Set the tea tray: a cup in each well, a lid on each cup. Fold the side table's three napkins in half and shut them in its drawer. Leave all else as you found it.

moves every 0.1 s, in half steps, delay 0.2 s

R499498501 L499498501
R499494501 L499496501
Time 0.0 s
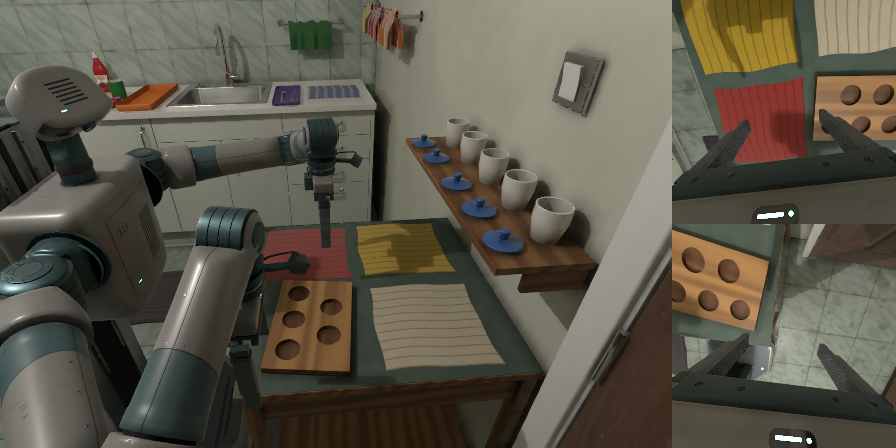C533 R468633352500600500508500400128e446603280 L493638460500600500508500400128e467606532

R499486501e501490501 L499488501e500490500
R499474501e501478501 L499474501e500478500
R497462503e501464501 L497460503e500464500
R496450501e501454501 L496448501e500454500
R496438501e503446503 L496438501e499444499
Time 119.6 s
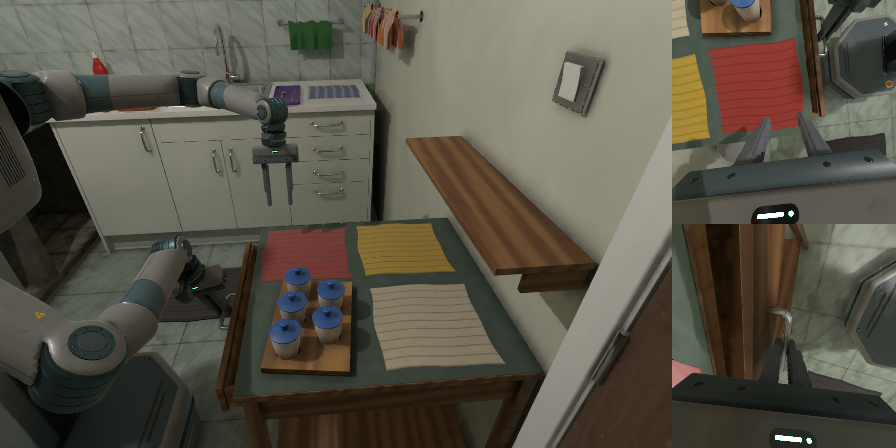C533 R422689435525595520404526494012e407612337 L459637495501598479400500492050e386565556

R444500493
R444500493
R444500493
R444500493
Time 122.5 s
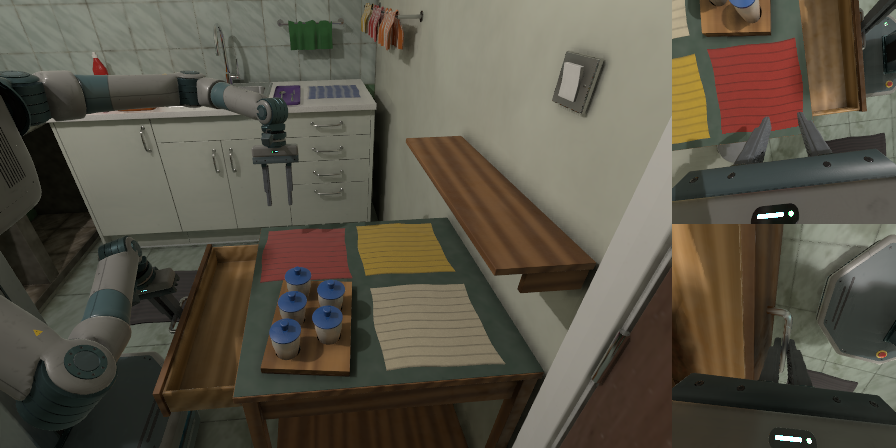C533 R391689432518596519402520493012e400621337 L459637495501598479400500492050e387565556

R482498495497498506500
R479498495498498507500
R479498495
R479498495498498504500
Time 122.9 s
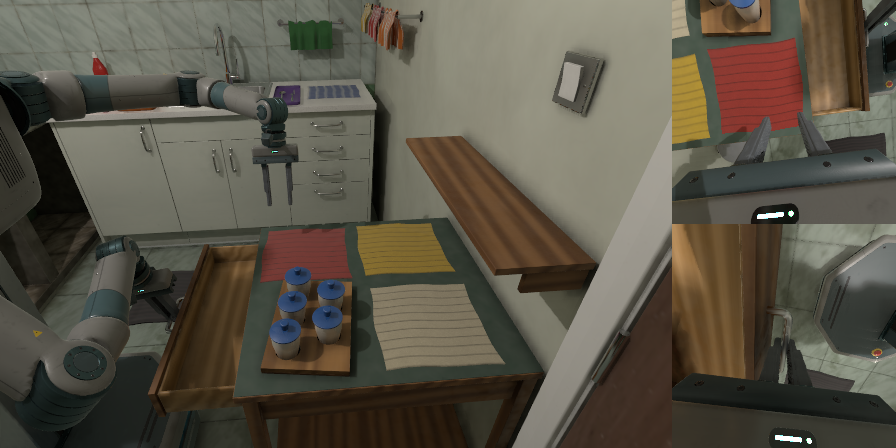C533 R389689432516597519402517493012e400621337 L459637495501598479400500492050e387565556

R480498497498498504500
R480498497498498504500
R480498497498498504500
R482498495498498504500
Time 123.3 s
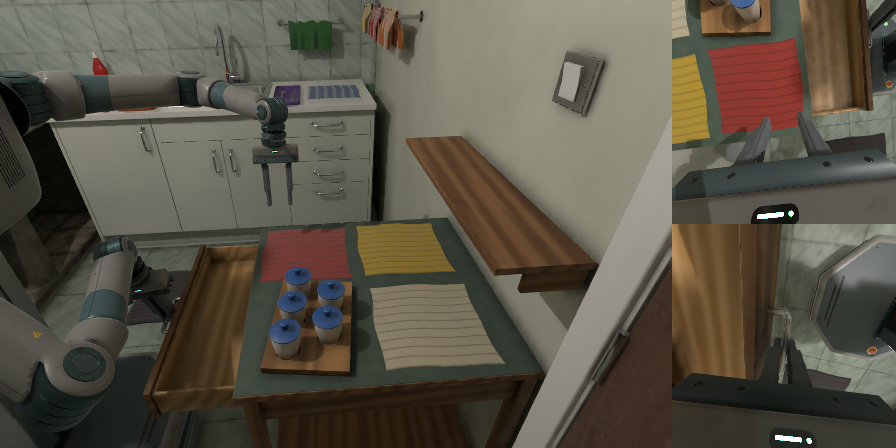C533 R386689432514597519401515493012e399622337 L459637495501598479400500492050e387565556

R482498495498498504500
R479498495497498506500
R479498495
R479498495497498506500
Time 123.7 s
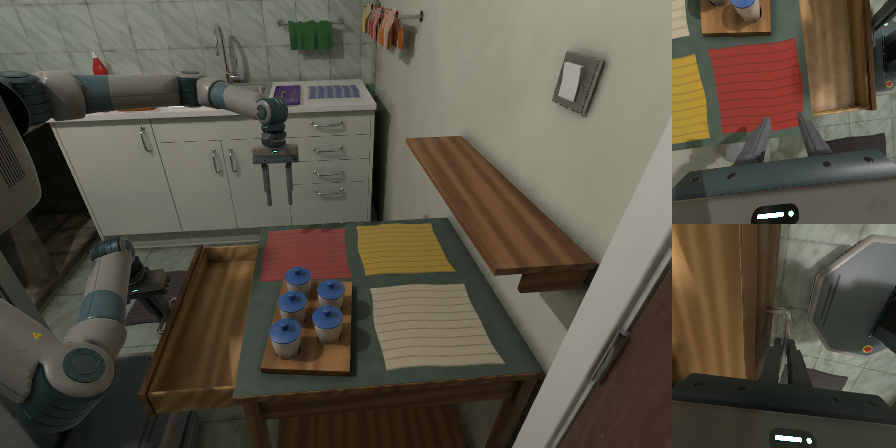C533 R384689432512597519401514493012e398623337 L459637495501598479400500492050e387565556

R479498495500498506500
R479498495500498506500
R479498495
R480498494498498504500
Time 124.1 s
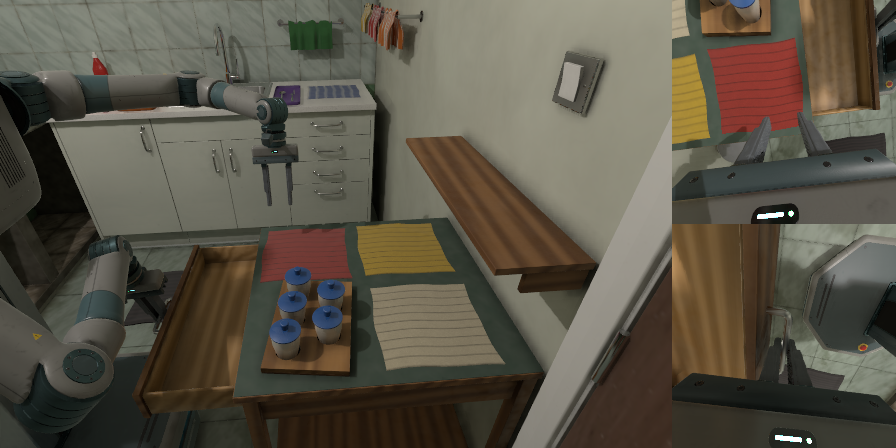C533 R381689432510598519401511493012e398624338 L459637495501598479400500492050e387565556

R480498494498498504500
R480500494497498506500
R480500494497498506500
R480500494497498506500
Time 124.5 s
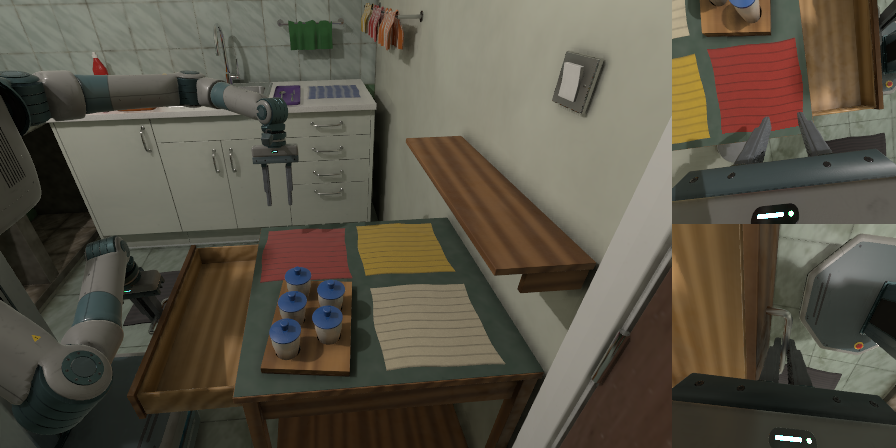C533 R378689431508598519401509493012e397624338 L459637495501598479400500492050e387565556

R480500494498498504500e504496502
R482500495498498504500
R482500495498498504500
R482500495497498506500
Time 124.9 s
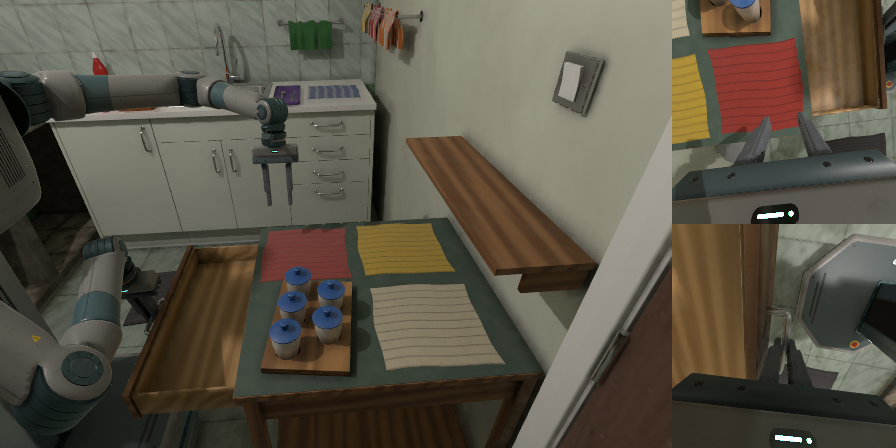C533 R375689431506598519400507493012e397625338 L459637495501598479400500492050e387565556

R480500494497498506500
R482500495
R487500495498498504500
hold
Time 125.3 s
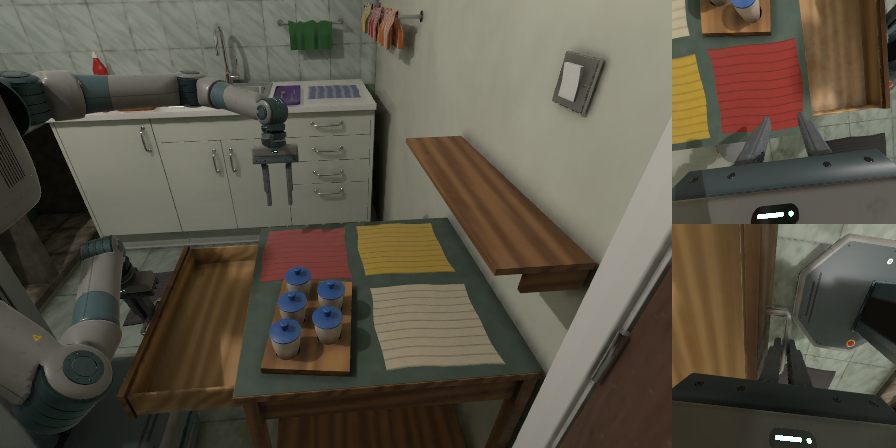C533 R373689431504598518400505493012e397625338 L459637495501598479400500492050e387565556

hold
hold
R499498499500500500500
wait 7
R499498499500500500516
hold
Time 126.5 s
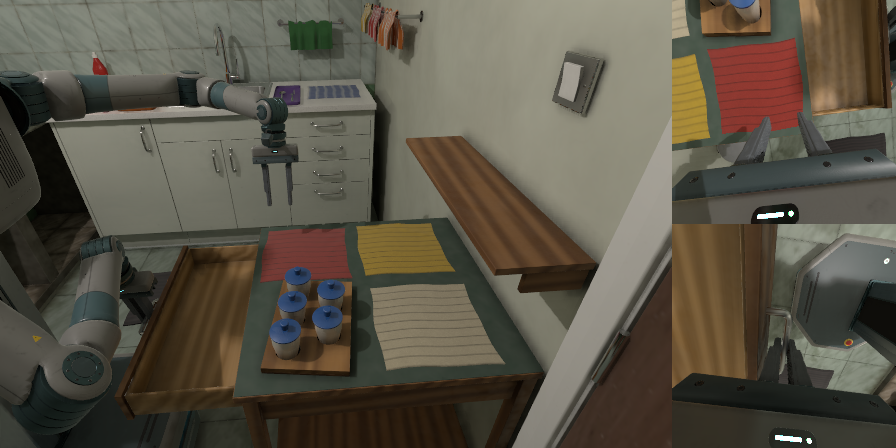C533 R372689431503598518400504493012e396625338 L459637495501598479400500492050e387565556

hold
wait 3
R497488497500498500500 L499498499
R496474496 L500500500
R497448494 L503504500
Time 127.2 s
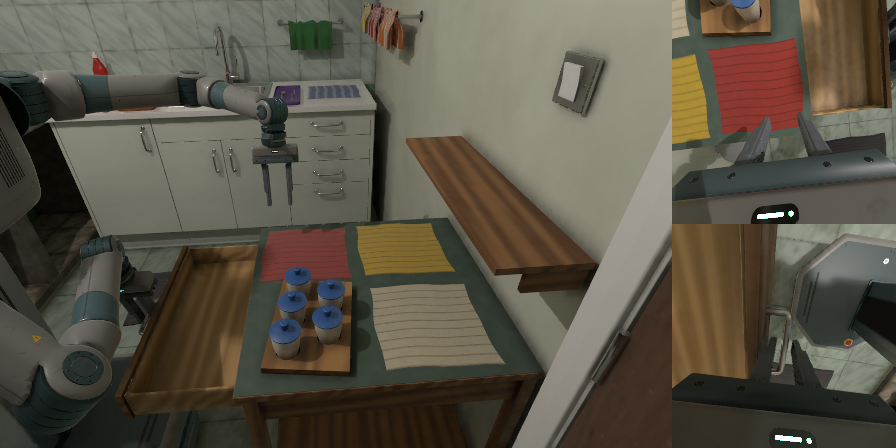C533 R372689431503598518400504493028e397625338 L459637495501598479400500492050e387565556

R499428496 L506506500
R501412499 L508508500
R507406502500500500505 L510510502
R527408508 L513514502
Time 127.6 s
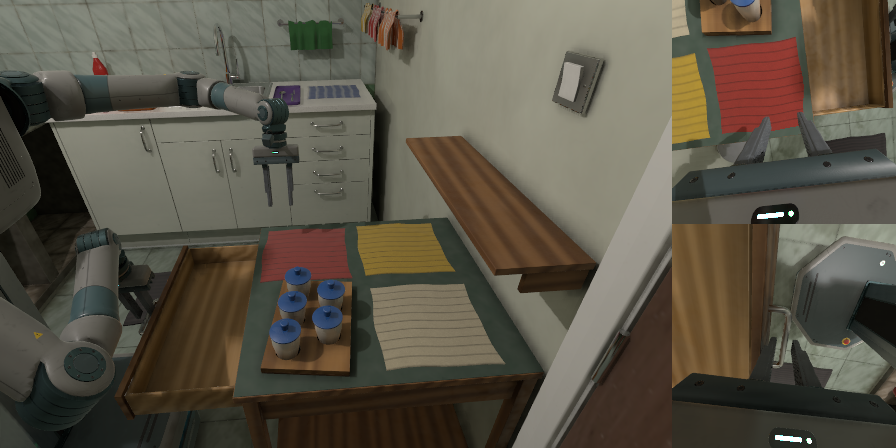C533 R372680430503598518400504492028e400622340 L460638496501598479400500492050e387565555

R549418517 L516516502
R576436524500500503500 L518518505
R594456529500500503504 L522520506
R608470529 L522522506
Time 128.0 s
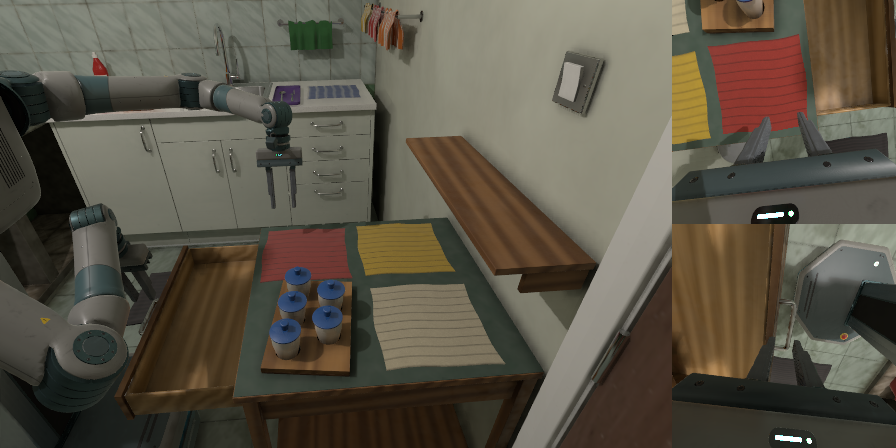C533 R377666432503598518400504492033e407614343 L462640496501598479400500492050e389567554

R613478528501500501503 L524524505
R615480528 L525526506
R615480531504500502503 L527528508501500499500
R617478532 L528530506
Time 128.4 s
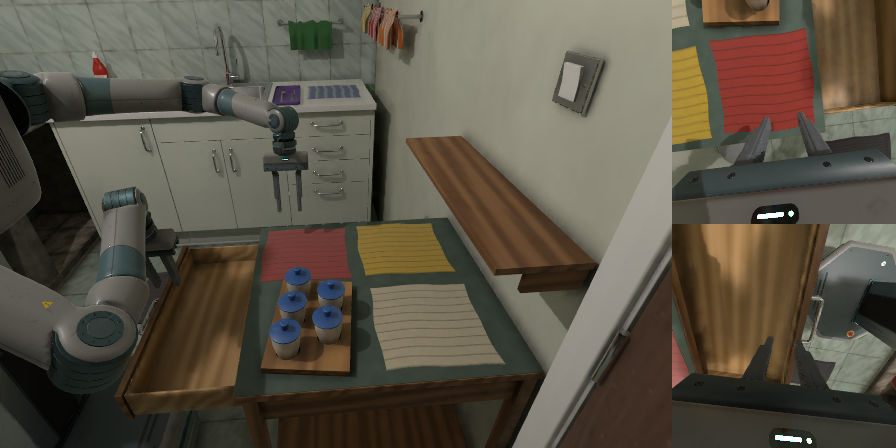C533 R395661437501598518400502492040e412606343 L466645498501598479400499492050e391569551

R617478532503500503503 L528530506
R617478532 L527530508
R617482530 L524528505
R615484528503498500500 L518526505
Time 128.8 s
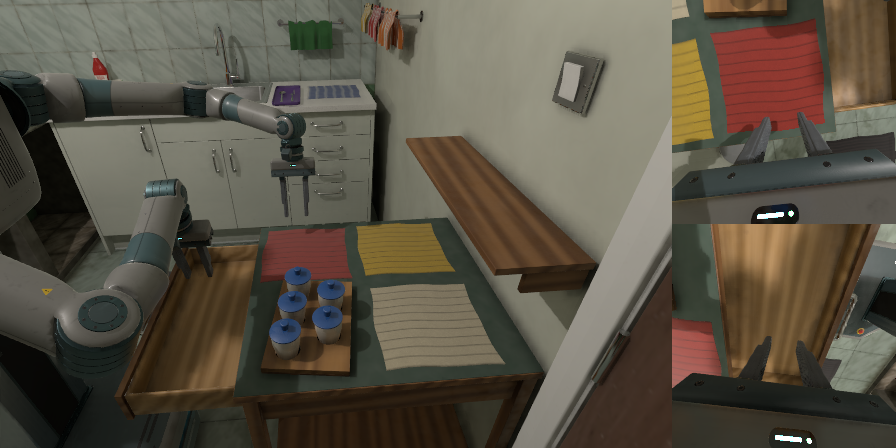C533 R415658443499598519400500492046e416600346 L471650499501598479400499492050e393572547

R615486525503500500504 L514526503
R617488524 L510524502
R620492521501500499500 L508524500
R620496518 L506520500
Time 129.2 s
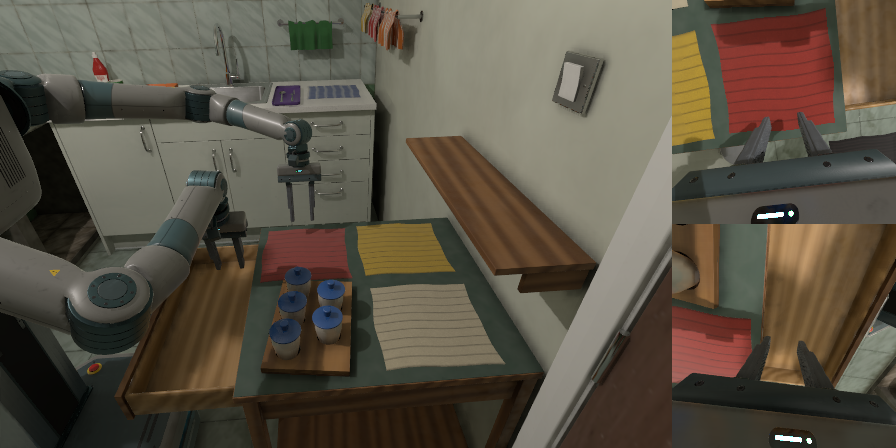C533 R437655448497598520400499492050e419594352 L475656500501598479400500492050e395575544

R618498517 L501520499
R619496514 L499518499
R621496511 L499518499
R619504508 L499518499
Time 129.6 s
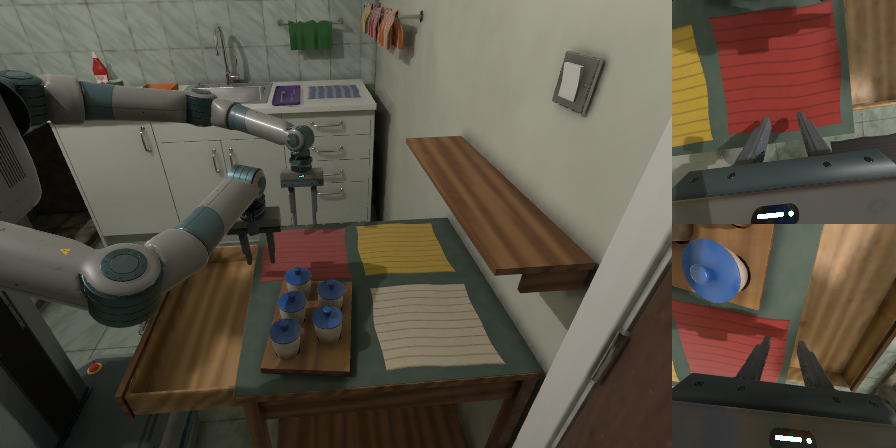C533 R455655451497598520400499491050e422589362 L476659500501598479400500492050e396577542

R607516508 L499518499e506506489
R575532506 L496516498
R542544501 L497512500
R517546498 L496508498
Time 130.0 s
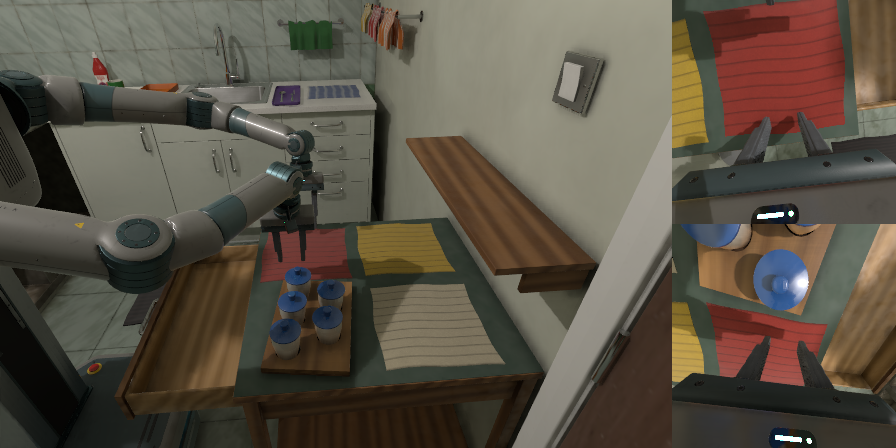C533 R474656453497598520400498491050e422585375 L476663500501598479400500492050e396578542

R503542497 L497506497
R499526496
R497514497
hold
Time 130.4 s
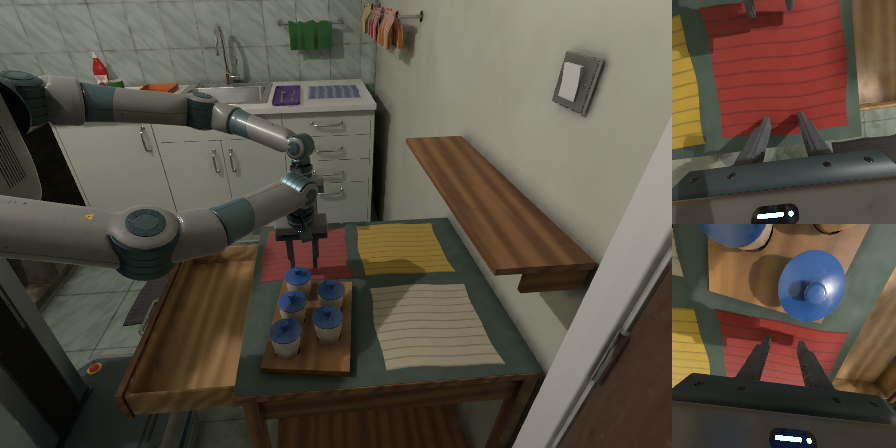C533 R478664454498598520400499491050e421587378 L476665500501598479400500492050e396579541

hold
hold
hold
hold
L499500499
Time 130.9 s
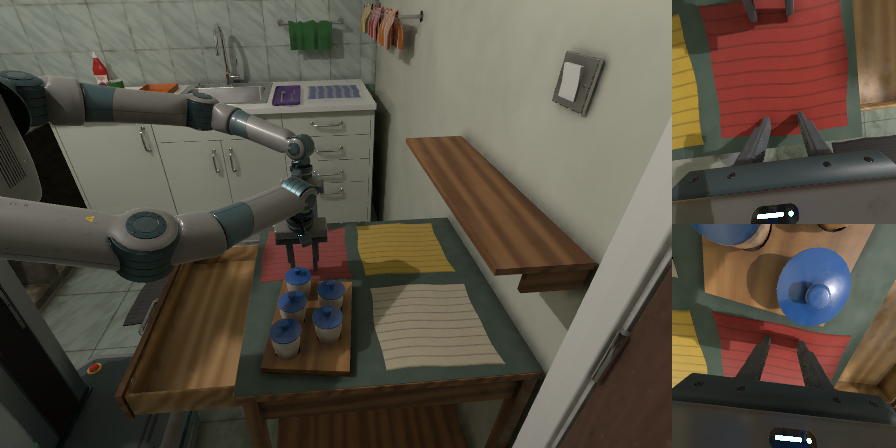C533 R478665454498598520400500491050e421588378 L476665500502598479400500492050e396579541

R496500498 L500502497
R497504500 L500504497
R497506500 L500504497
R497506500 L499506496
R497504500 L499506496
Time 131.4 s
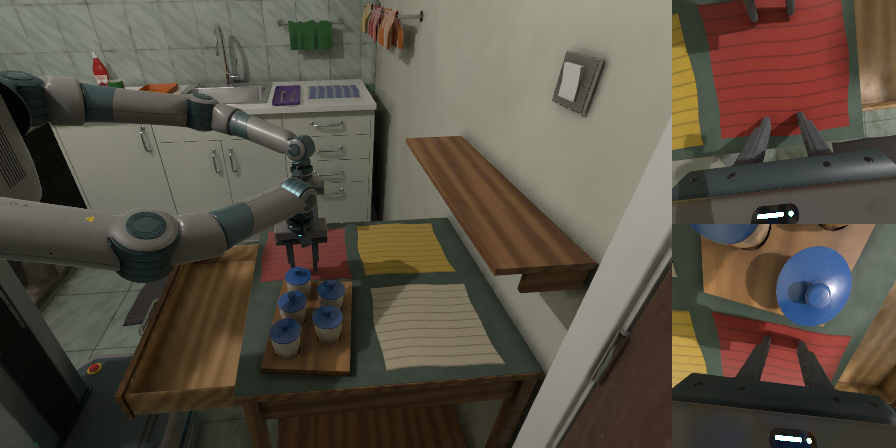C533 R478666454498598520400500492050e420588379 L476666500501598479400500492050e396579541

R497506500 L499506496
R497506500 L497506497
R497506500 L497506497
L497508497
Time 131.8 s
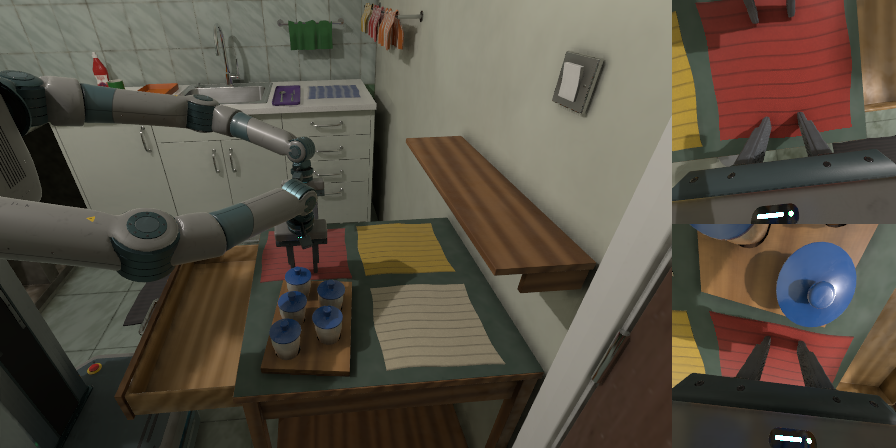C533 R478667454498598520400500492050e420588380 L476667500502598479400500492050e396580540

L497508497500502500500
L497506497
hold
hold
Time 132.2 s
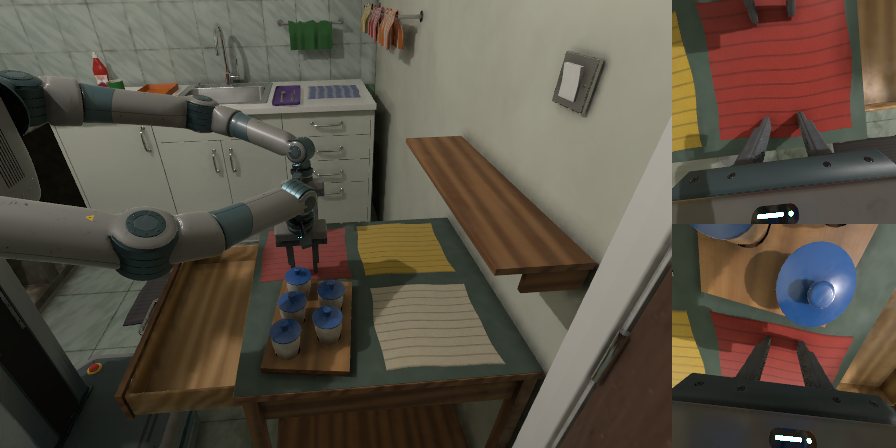C533 R478667454498598520400500491050e420588380 L476667500502598480400500493050e397580540

R496504498501500501493 L497506497500500500493
hold
L497504497500500500490
hold
R496504498500500500495 L497504497500500500504
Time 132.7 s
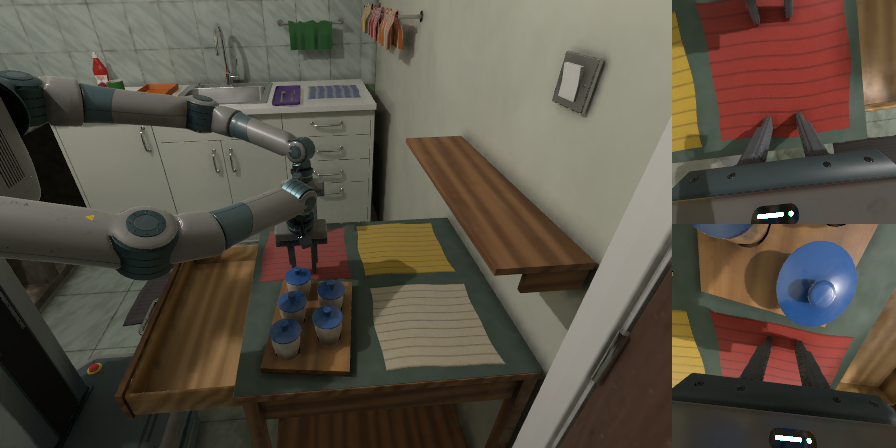C533 R478667454498598520400500491043e420588380 L476667500502598480400500492036e397580540

hold
hold
hold
R497504497501500501494 L497506497500500500493
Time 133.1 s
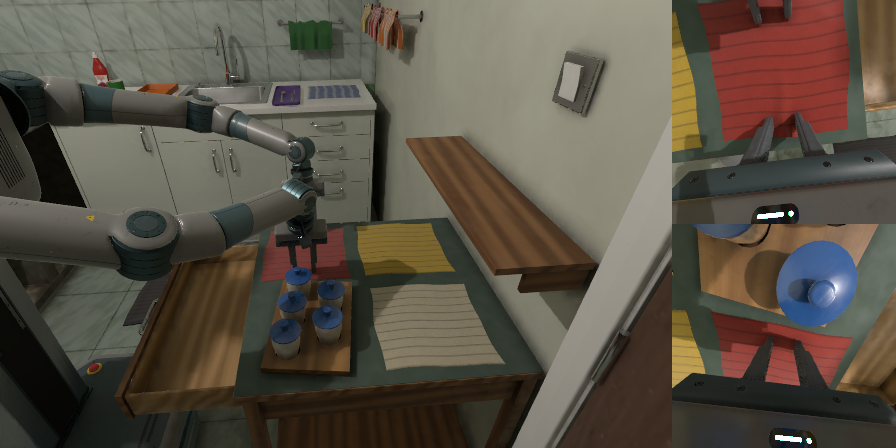C533 R478667454498598520400500491039e420588380 L476667500502598480400500492040e397580540

hold
L496504498
hold
R497504497500500500495 L497506497500500500495
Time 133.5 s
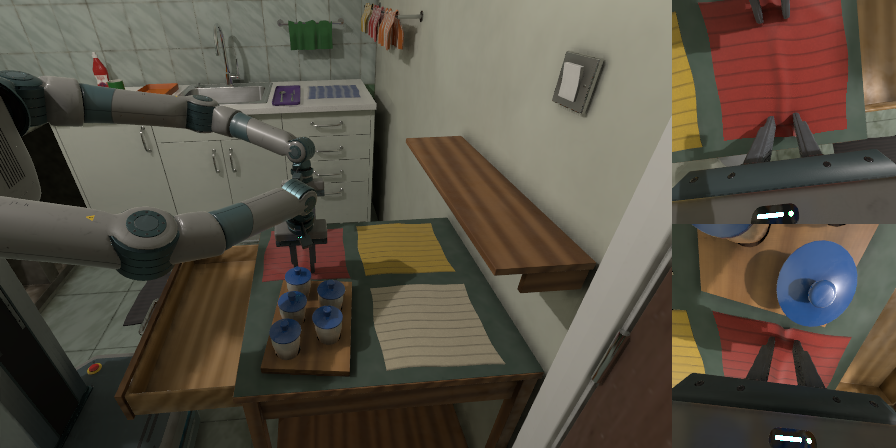C533 R478667454498598520400500491033e420588380 L476667500502598480400500492033e397580540

hold
hold
L497504497
R496506498500500500495 L497504497500500500494
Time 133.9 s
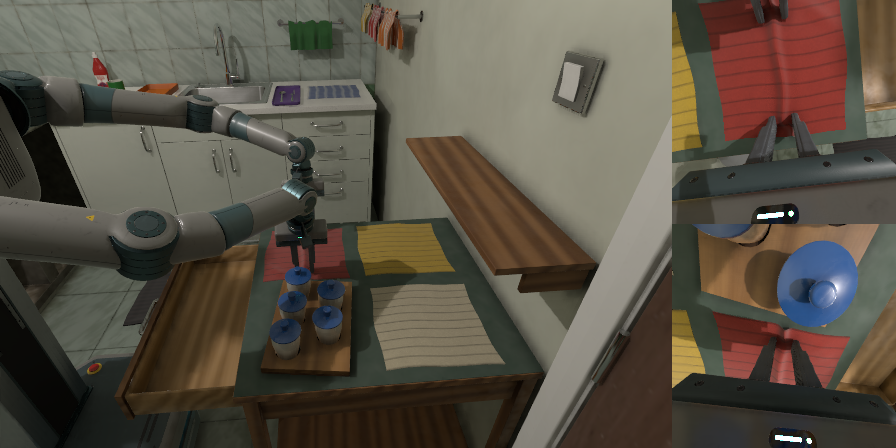C533 R478667454498598520400500491029e420588380 L476667500502598479400500492029e397580540

hold
hold
R497504497 L499506499
R497504497501502501494 L499506499500502500495
hold
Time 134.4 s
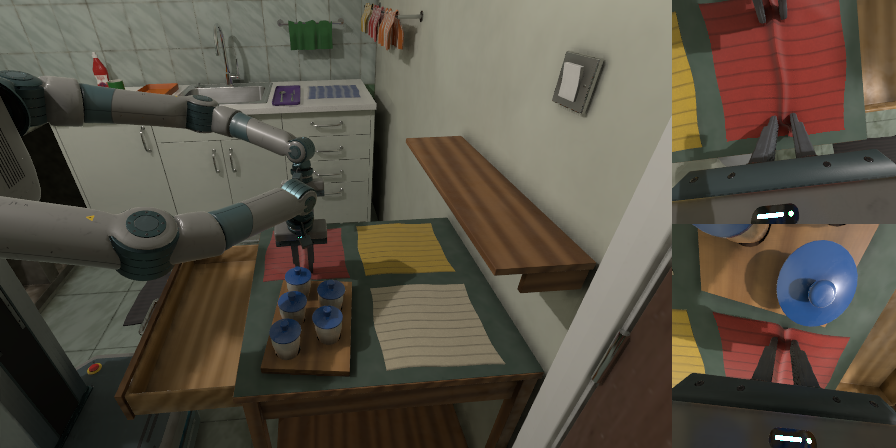C533 R478667454498598520400500491024e420588380 L476667500502598480400500492024e397580540

hold
R497504497500500500500 L496504498
R497506497500500500495 L496506498500500500494
hold
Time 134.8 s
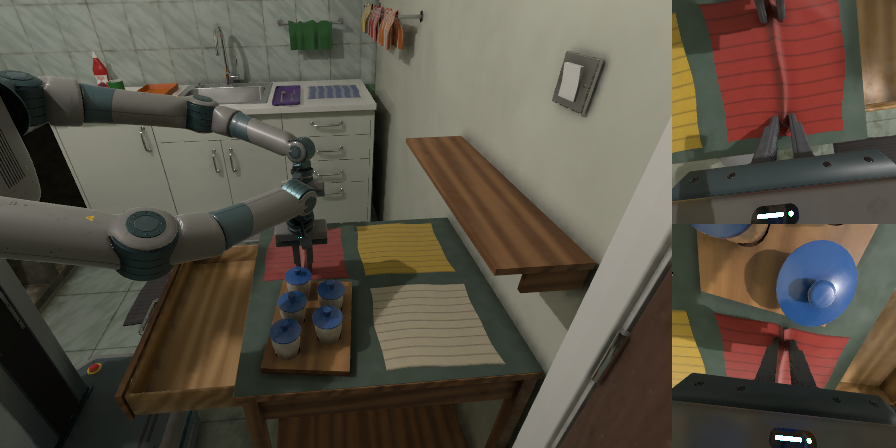C533 R478667454498598521400500492018e420588380 L476667500502598479400500493019e397580540

hold
R496504496
R496504496500500500495 L497504500500500500495
hold
R497506497 L496506498
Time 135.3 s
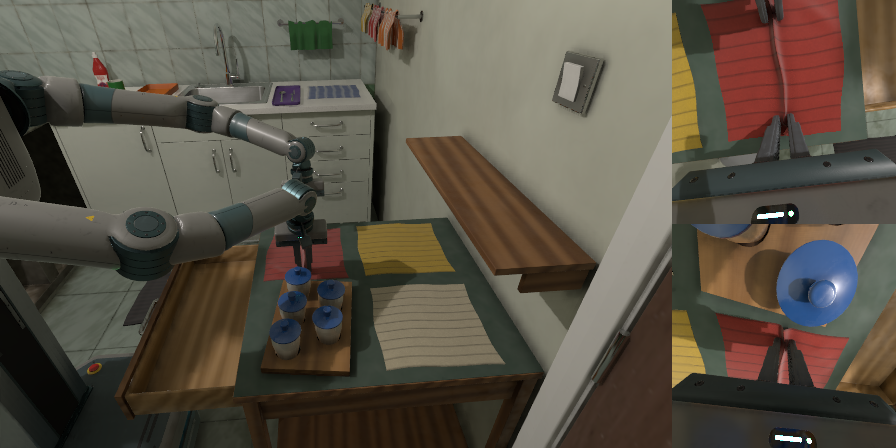C533 R478667454498598521400500492009e420588380 L476667500502598479400500493008e397580540

hold
R497506497500500500497 L496506498500500500497
R497504497
R497504497500500500505 L496506501501500501504
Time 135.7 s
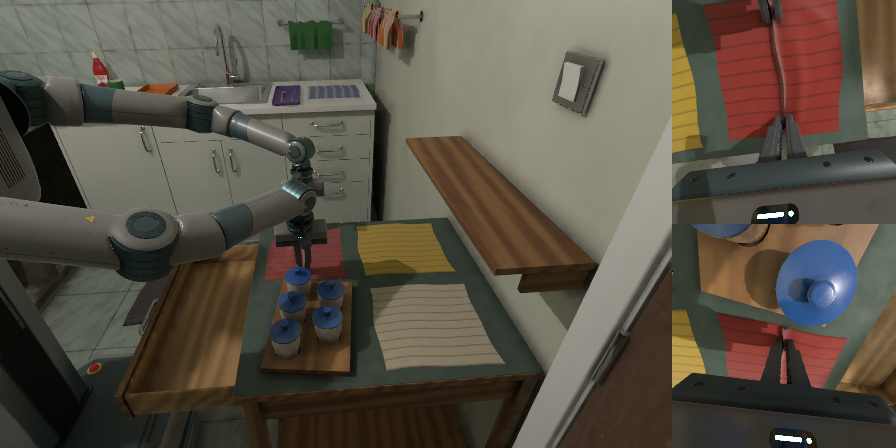C533 R478667454498598521400500491003e420588380 L476667499502598479400501493004e396580540

R497506497
R497506497499500501495 L497506500501500501495
hold
R496504496
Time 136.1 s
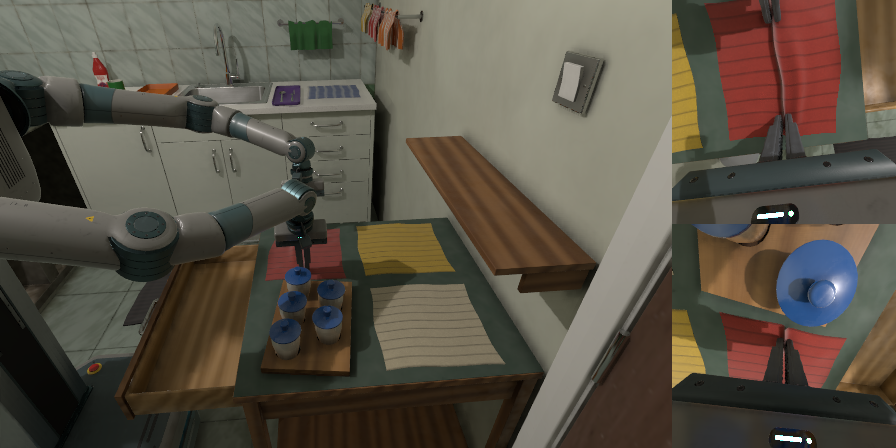C533 R478667454499598521400500491005e420588380 L476667500502598479400500493006e397580540

L499508501
R497506497 L499506501
hold
hold
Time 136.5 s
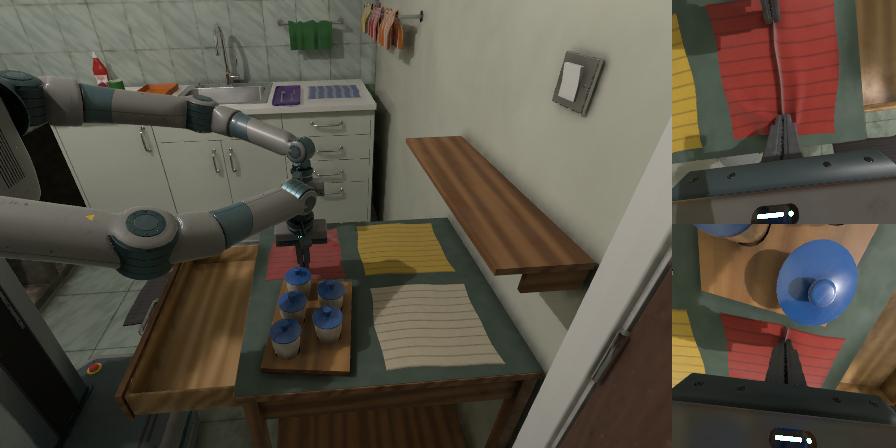C533 R478667454498598520400500491002e420588381 L476667500501598479400500492002e397580540

hold
R496496496 L497496500
R494484494 L496486501
R493468496 L493472501
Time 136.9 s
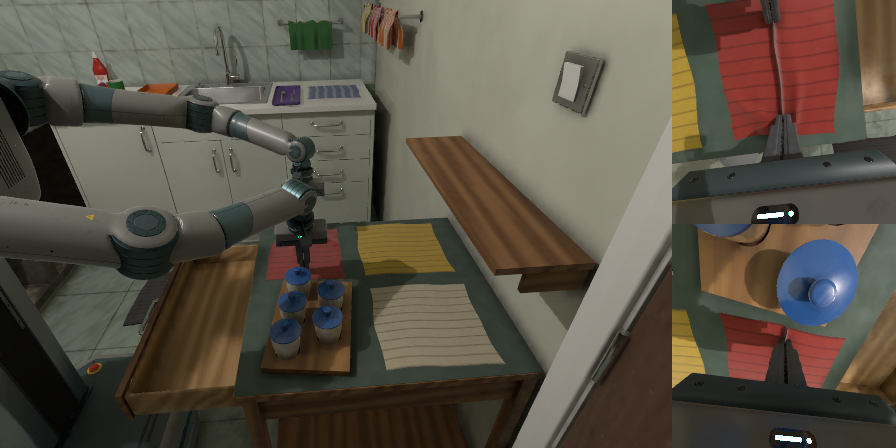C533 R478667454498598520400500491002e420588381 L476666500501598479400500492002e397580540

R494452497 L492458500
R493446498 L490448498
R493448498 L492446500
R493450498 L494446500
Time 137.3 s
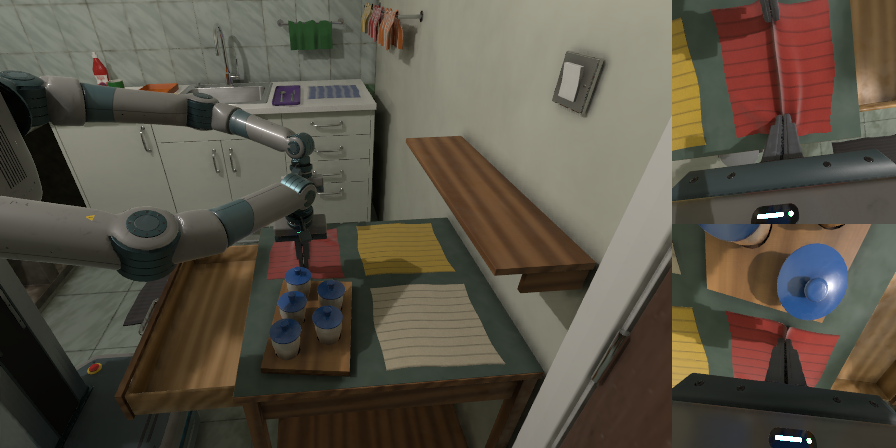C533 R478661455498598520400500491002e422586378 L475661500502598479400500492002e395577543

R494450497 L493448498500500500500
R493448496 L493446498
R493448496 L492446497
R492446494 L489446497e503472506
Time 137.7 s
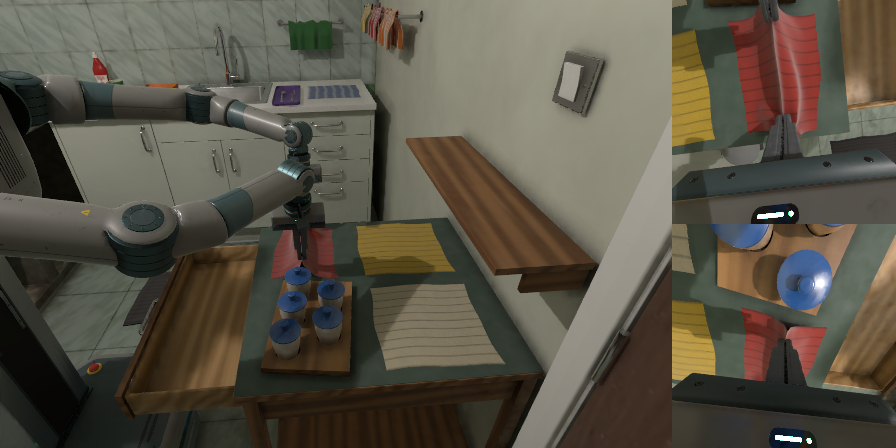C533 R477653455498598520400500491002e423582375 L475653500502598479400500492002e395574545

R489448494 L485448495
R482450495 L479448495
R475450497 L470450495
R463454496 L460456496
